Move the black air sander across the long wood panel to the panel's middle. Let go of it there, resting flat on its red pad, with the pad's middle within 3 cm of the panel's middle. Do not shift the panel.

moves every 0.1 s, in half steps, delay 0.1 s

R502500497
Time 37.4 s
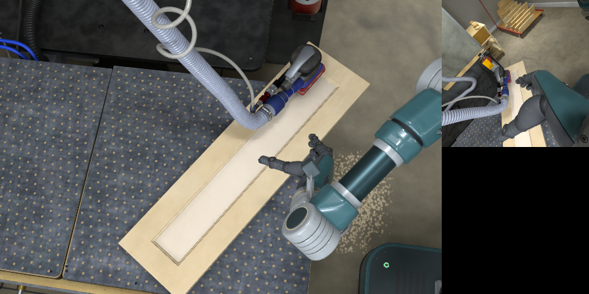C568 R523748343445552566584531545096t515488623i521606624m504606625r487607622l472604602e587701349

R508506510501494498500
R517516533504486493500
R525526557507478490500
R531534570509472487500
R534538577510468485500
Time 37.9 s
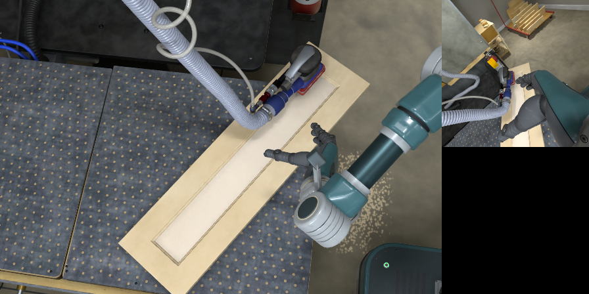C568 R526752351440553561579525556096t515488623i521606624m504606625r487607622l472604602e590700355

R534538577513466484500
R530536574513466484500e548506574
R528534571511466483500
R529532566511466483500
R527530565511468483500e548538591
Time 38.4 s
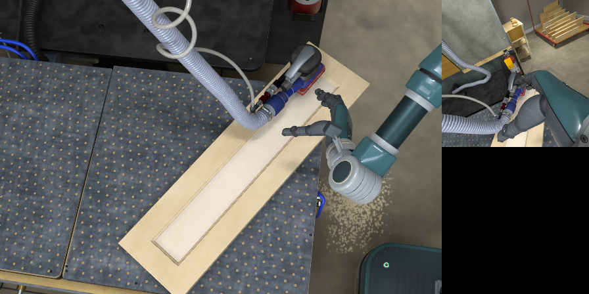C568 R533762370431556546560509579096t515488623i521606624m504606625r487607622l472604602e602701375

R525528564511468483500e547560604
R524528563511468483500e549578608
R522526557513466484500e557588604
R520522554514466483500e561598597
R518520550514468483500e567608588
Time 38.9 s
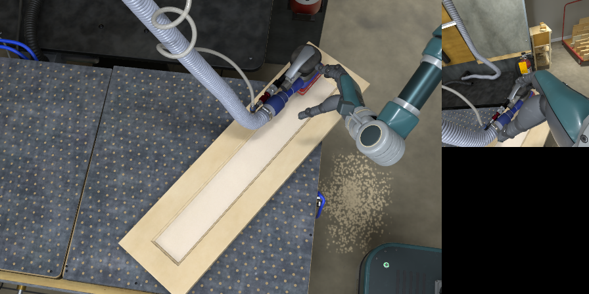C568 R538770386428563531534493594096t515488623i521606624m504606625r487607622l472604602e615717401

R514518548513468484500e570616576
R514518545513466484500e574622562
R512514544514466483500e573630552
R510512540514466483500e570624536
R508512539514468483500e564616522
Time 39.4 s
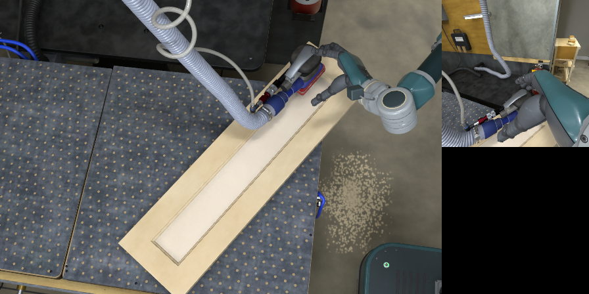C568 R542774398432571517503479598096t515488623i521606624m504606625r487607622l472604602e633745419

R506508535514468483500e559600512
R504508534514468483500
R503504533514468483500
R501504532512468482500
R498502532513468480500e529538495
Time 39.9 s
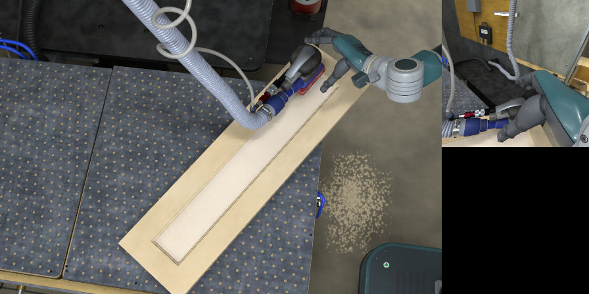C568 R543777408440580508472470591096t515488623i521606624m504606625r487607622l472604602e646768421

R497502531513468480500
R496502536511470479500
R496502540511472479500
R497506541510478480500
R500508540506484483500
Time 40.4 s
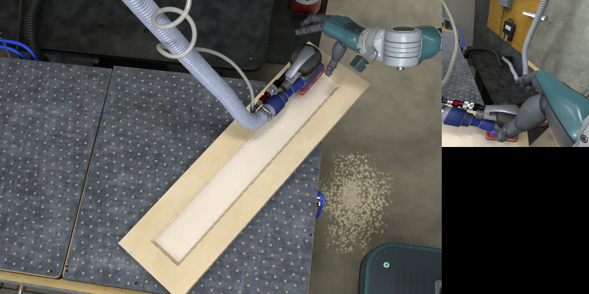C568 R542778417455590502444470577096t515488623i521606624m504606625r487607622l472604602e651774421

R502506530505490489500
R501502513
R502500501
R502498497500500500500
hold
hold
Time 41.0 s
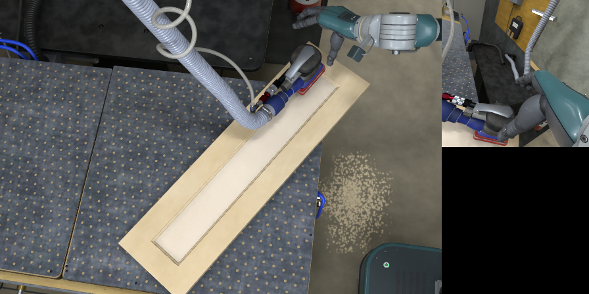C568 R542780423462592502437472572096t515488623i521606624m504606625r487607622l472604602e651774421

R497512501
R490534505
R486556507
R486572507
R488580504
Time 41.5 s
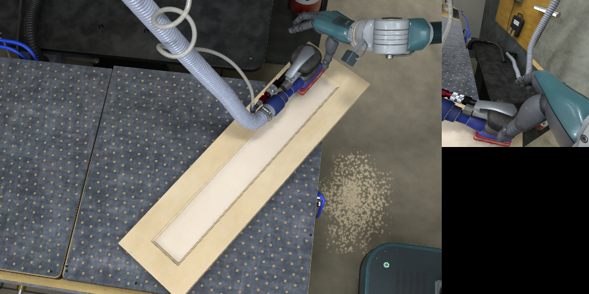C568 R540788424462592502437472572096t515488623i521606624m504606625r487607622l472604602e652775420

R492580502
R497568498499502502500
R499552497
R500532496500500500500
hold
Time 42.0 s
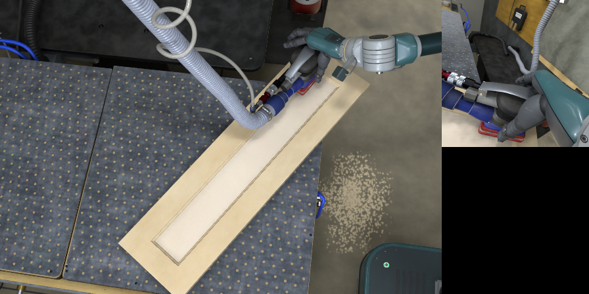C568 R538805425461592501437473573096t515488623i521606624m504606625r487607622l472604602e654776420

hold
Rm500499500
Rt500504501i500495501m500495500r500495500l500497502
hold
Rt500504501i500495501m500495500r500495500l500497502
Rt500506500i500495500m500495500r500495500l500496502
Rt500506500i500495500m500495500r500495500
Rt500505500i500496500m500495500r500495500l500497501
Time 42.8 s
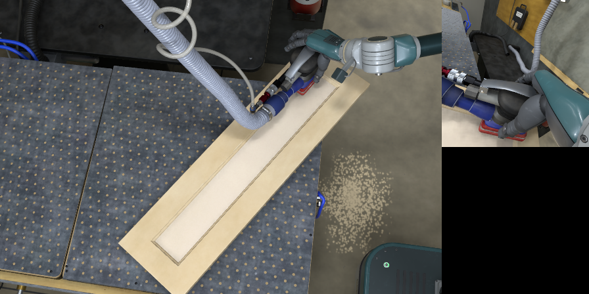C568 R538806425462592501437473573090t515494624i521598626m504599625r488600622l472600605e654776420

Rt500505500i500496500m500495500r500495500
Rt500506500i500495500m500495500r500495500l501500500
Rt500505500i500496500m500495500r500495500l500496502
Rt499500500i500496500m500495500r500495500l500491504
Rt500499500i500495500m500495500r500495500l500487503
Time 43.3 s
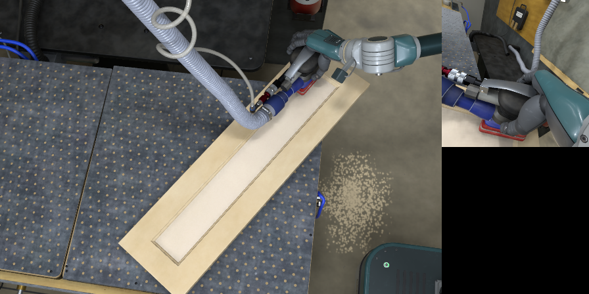C568 R538806424462592501437473573074t515501624i521590625m504590625r488591622l472595607e654776420

Rm500495500r500495500l500491501
Ri500496500m500495500r500495500
Ri500495500m500495500r500495500l500496500
Rm500495500r500495500l500494500
Ri500501500m500495500r500495500l500494500
Rm500495500r500495500l500495500
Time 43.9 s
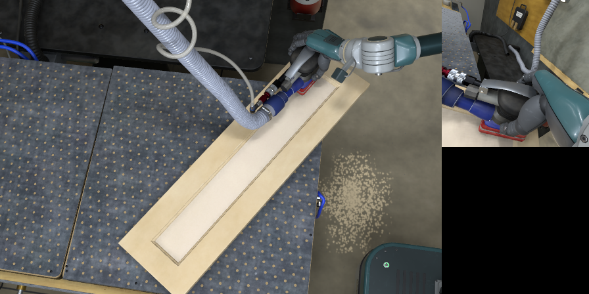C568 R538806425462592501437473573068t515500624i521584625m504582625r488582622l472580609e654776420

Rm500495500r500495500l500494500
Rm500495500r500495500l500494500
Rm500495500r500495500l500495500
Rm500495500r500495500l500495500
R502498497t500509501i500497500m500499500r500501500l500506500
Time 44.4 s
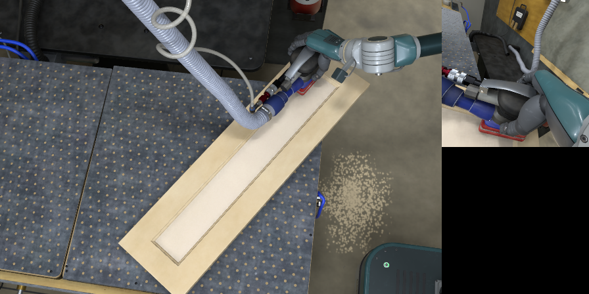C568 R538806425462592501437473573065t515500624i521586625m504574625r488574622l472571609e654776420

R503498495t500522500i500490499m500496498
Rt501534497i500484498m500492497
Rt502535496i500484499m500490497
Rt502536495i499484499m500487497r500499500l500498500
Rr500497500l500497500
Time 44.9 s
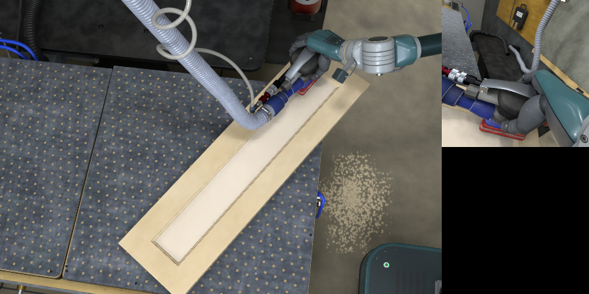C568 R538806424462592501437473573059t515504625i521582625m504574625r488575622l472577609e654776420

R501494498
R499482497
R497466491
R486456474t502537494i500485498m501487496l500499500
R474458452500498500500t502534494i500486498m501484495r500497500l500497500
R460470429498496499500
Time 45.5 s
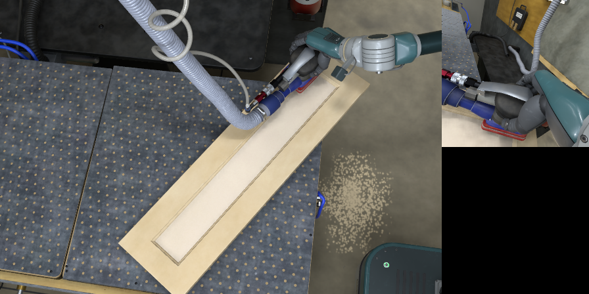C568 R537802423462593501437473573052t515508625i521577625m503572626r488572622l472574609e652774420

R452478416497496498500
R446488410497496498500
R444492409497496498500r500496499
R446498408497496498500
R447496409494496498500
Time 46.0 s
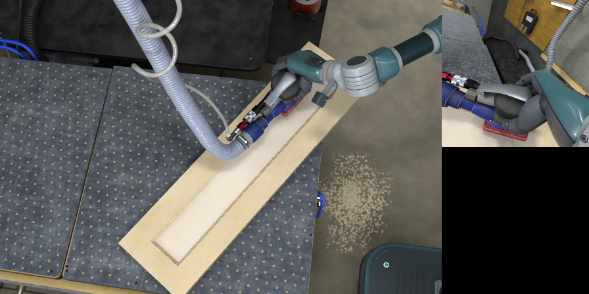C568 R524799403465594498434477572051t515508625i521577625m503572626r488570622l472571609e633760421

R447496409494496498500e409452475
R447494409497496498500e409450467
R446496410498496499500
R448498414498498499500
R456500424
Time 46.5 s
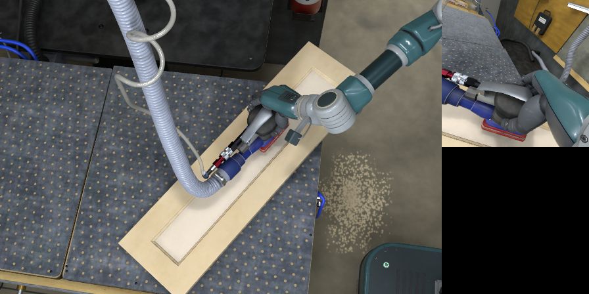C568 R510799380468595495431481570051t516508625i521577625m503572626r488568621l472571609e609747414

R465502437t500535493r500499500
R476508456499498502500
R487512472t498534493r500501500
R496508488
R502500494
